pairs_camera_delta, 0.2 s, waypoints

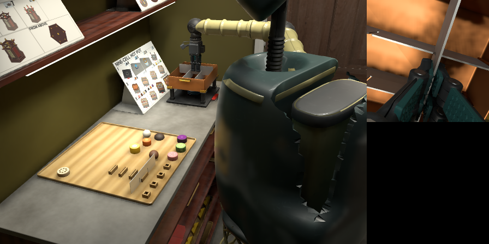R 71 -302 1981, 3 88 47, 35 -45 82, 2. Base. Camera 828, -3 -88 -47

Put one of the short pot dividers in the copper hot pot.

position x=+0 y=+11 z=+6 rotation rx=+0.1 ry=+0.0 rz=+0.1 grip=-2 | base forward=+0 left=+0 turn_left=+0.0
